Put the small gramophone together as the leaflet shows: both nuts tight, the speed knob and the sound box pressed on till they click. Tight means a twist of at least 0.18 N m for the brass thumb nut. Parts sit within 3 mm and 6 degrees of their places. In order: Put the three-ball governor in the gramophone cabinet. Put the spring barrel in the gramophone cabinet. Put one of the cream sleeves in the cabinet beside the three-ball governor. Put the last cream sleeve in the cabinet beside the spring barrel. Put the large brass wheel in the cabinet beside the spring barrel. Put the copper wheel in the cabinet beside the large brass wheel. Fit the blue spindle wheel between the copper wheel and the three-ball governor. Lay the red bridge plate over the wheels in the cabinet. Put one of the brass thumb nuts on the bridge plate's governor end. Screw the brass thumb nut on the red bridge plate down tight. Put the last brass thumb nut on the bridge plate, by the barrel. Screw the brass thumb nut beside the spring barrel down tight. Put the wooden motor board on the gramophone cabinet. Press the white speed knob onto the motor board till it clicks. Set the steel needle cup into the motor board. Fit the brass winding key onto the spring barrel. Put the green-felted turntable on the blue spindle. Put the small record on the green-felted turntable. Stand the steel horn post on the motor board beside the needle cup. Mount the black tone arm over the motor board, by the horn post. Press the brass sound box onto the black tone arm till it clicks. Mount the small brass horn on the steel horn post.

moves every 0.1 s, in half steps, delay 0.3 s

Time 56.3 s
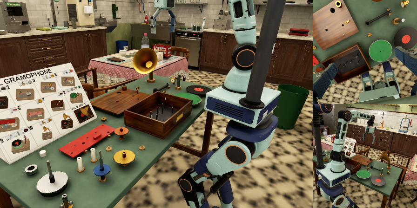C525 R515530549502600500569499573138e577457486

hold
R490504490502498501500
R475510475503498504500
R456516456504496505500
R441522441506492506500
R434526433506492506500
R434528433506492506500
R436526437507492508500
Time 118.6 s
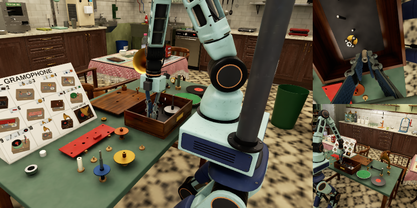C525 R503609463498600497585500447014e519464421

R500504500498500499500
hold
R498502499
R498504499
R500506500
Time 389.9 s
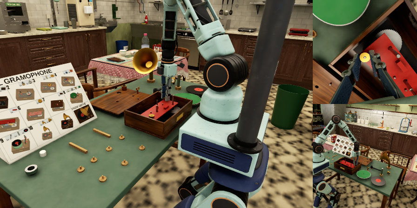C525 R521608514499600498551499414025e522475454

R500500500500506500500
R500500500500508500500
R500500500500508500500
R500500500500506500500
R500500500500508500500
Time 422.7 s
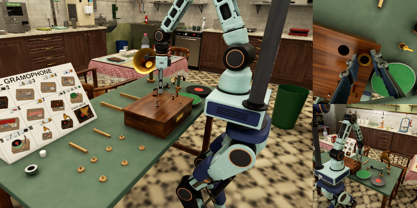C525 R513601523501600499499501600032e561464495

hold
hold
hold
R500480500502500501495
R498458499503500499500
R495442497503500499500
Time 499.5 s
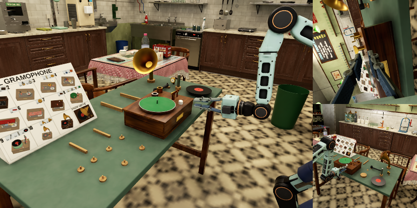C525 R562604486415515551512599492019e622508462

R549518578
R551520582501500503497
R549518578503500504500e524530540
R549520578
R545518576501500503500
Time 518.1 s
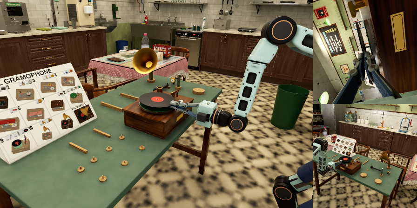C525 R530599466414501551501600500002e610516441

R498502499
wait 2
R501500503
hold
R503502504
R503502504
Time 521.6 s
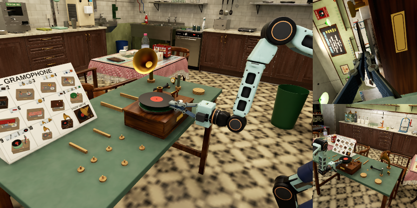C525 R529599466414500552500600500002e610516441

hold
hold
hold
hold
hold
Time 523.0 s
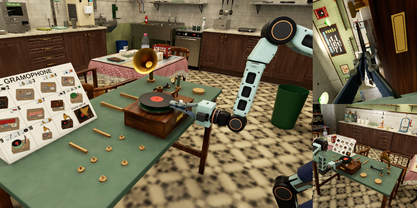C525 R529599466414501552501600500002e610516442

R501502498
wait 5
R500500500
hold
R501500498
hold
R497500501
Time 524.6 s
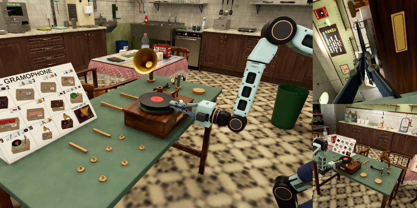C525 R529599466414501552501600500002e610516441

R504500497
hold
R499500497
R497500496
R497500496
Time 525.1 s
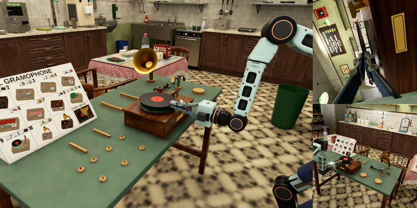C525 R530599466414501551501600500002e611515442

R497502496
R496502498
R497500501
R497500501
R497500501
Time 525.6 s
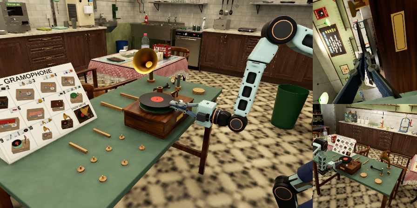C525 R529599466414501552501600500002e610516441

hold
R500500504
hold
R500500504
R501502503
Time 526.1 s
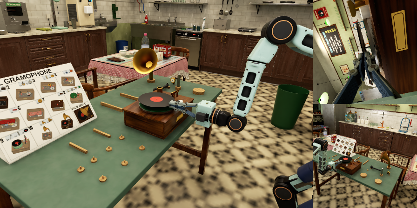C525 R529599466414501552501600500002e610516441

R503500504
R504500505
hold
R503502499
R503500499
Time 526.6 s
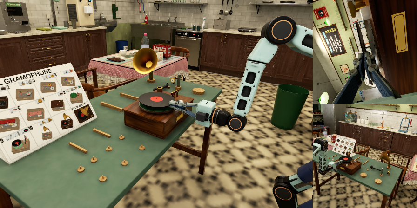C525 R529599466414501551501600500002e610516442

R504500497
R502500496
R502502496
hold
R499500497
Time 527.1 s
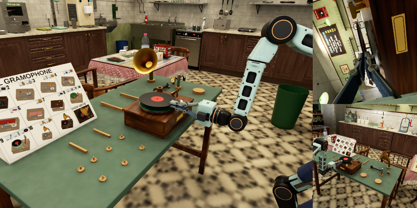C525 R530599467414501551501600500002e611515442

R500500496
R500500496
R497500496
hold
hold
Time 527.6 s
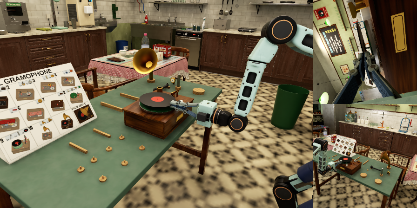C525 R530599466414501552501600500002e610515442

R496502498
R496500498
hold
R498500499
hold
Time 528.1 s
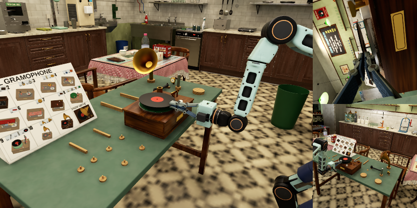C525 R529599465414501552501600500002e610516441

R496502500
R496500503
R498500504
R498500504
R498502504
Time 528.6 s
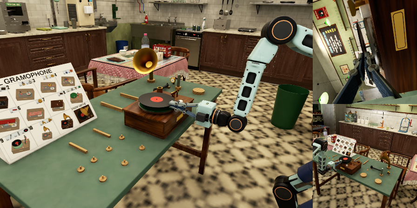C525 R529599465414501552501600500002e610516441

R500500504
R500500504
hold
R501502503
R503500504
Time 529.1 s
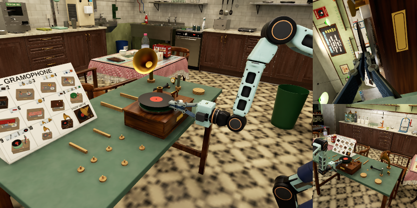C525 R529599466414501551501600500002e610516442

R503500504
R501500503
R501502503
R504500502
hold
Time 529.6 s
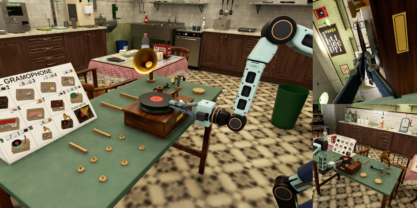C525 R529599467414501551501600500002e611515442

R502500501
R502502501
R503502499
R504500497
R504500497
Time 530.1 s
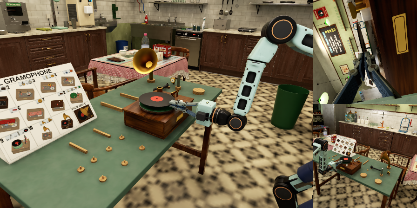C525 R529599467414501551501600500002e611515442

hold
R501502498
R501500498
R502500496
R502500496
hold
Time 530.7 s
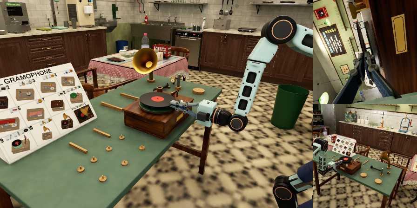C525 R530599467414501552501600500002e611515442

R499500497
R500500496
hold
R499500497
hold
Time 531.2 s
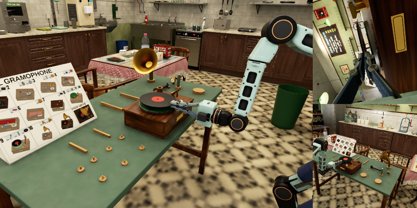C525 R530599466414501552501600500002e611515442

R496500498
R497500496
hold
R498502499
R498500499
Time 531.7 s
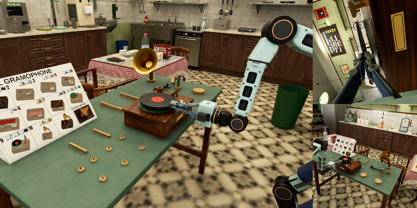C525 R530599465414501552501600500002e610515441

hold
R501502498
hold
R500502500
R500502500500502500500
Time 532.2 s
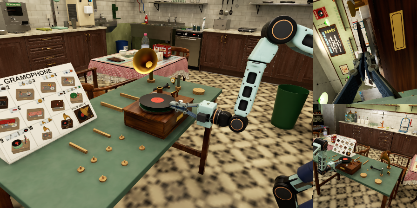C525 R530599465414501552501600499002e610515441

hold
R500502500498500499500
R502504501497500496500
hold
R500502500499500497500
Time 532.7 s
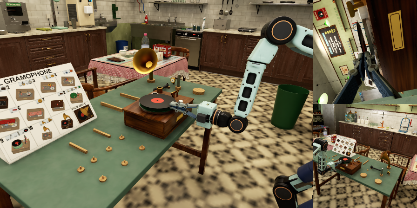C525 R530600465415502552502600499002e610516441

R500502500499500497500
R500502500499500497500
R500504500
R500504500497500496500
hold
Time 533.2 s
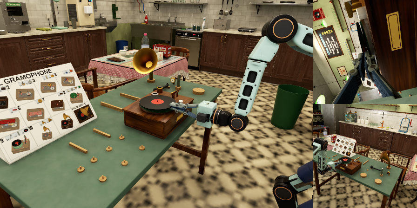C525 R530601465415505552505600498002e611514441

hold
hold
R499502502
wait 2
R500500500
hold
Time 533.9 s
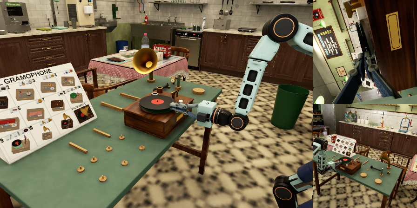C525 R530601465415506552506600497002e611514442

hold
hold
hold
hold
hold
hold
hold
R500500500
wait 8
R502500501
hold
R499500497
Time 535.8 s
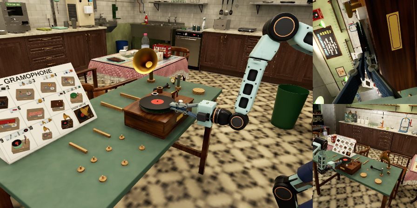C525 R530600465415507552506600497002e611513442

hold
R496500500
hold
R498502504
R501502503
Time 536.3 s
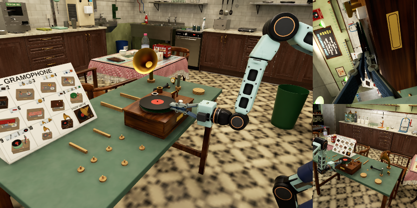C525 R530600465415507552506600497002e611513441

R503500504
R503500504
hold
R503500499
hold
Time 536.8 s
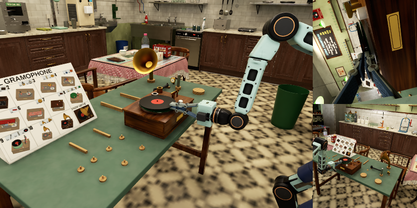C525 R530600465415507552506600497002e611513442

R502500496
R500500496
R498500495
hold
R497502496
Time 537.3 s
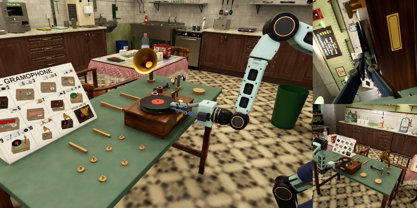C525 R530600465415507552506600497002e611513442

hold
R496500498
R498500499498500499500
hold
R501500498500502500500
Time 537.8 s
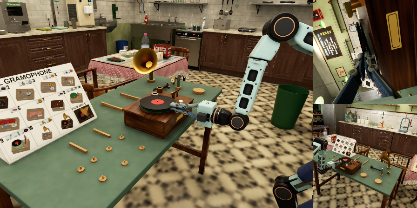C525 R530600464415507553506600497002e611513441

R503502499500504500500
R500500500
R499500502
hold
R500500500500502500500
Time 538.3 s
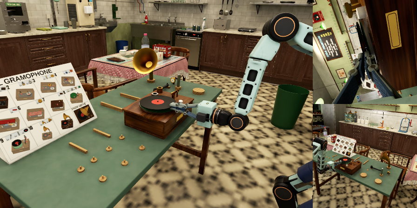C525 R530600464416507554506600496002e611513441

hold
R500502500
hold
R499500502
R496500503
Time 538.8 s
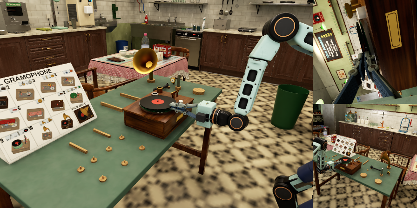C525 R530600464417507555506600496002e611513441

R499500502
hold
hold
hold
hold
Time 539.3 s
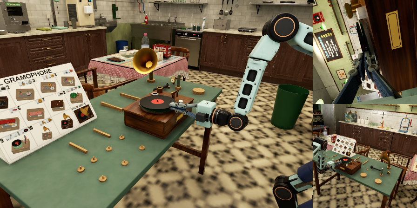C525 R530600464417507555506600496002e611514441

R497502501
R496502503
R497500505
R500500504
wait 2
R499500502501500498500
R499496502
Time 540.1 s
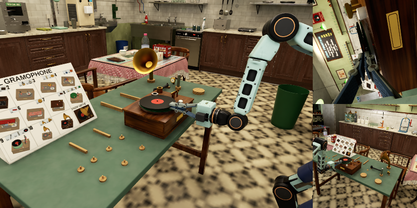C525 R529600465417507555506600496002e611514441

R499494502500500500514
hold
hold
R499504502500500500491
R500502500
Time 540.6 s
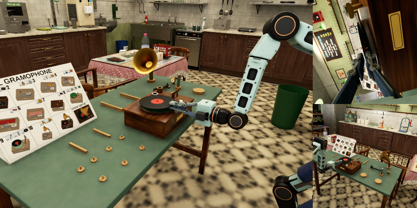C525 R529599465416507554506600496012e611513441

R504502497
R506500494
R507500495
R506500497
R507500495
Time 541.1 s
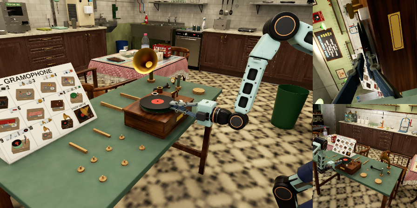C525 R530600465416507554506600496008e611513441

R507500495
R507500495
R507500495
R508498493
R508498493
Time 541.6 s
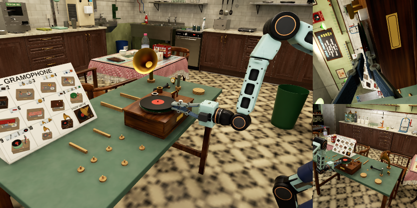C525 R532600464416507554506600496008e611512441

R508498493
R507498495
R507498495
R509498496
R510496494
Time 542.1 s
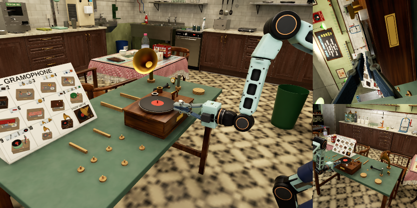C525 R534599462416507554506600496008e611512440

R507496495
R507496495
R507496495
R508496493
R508498493
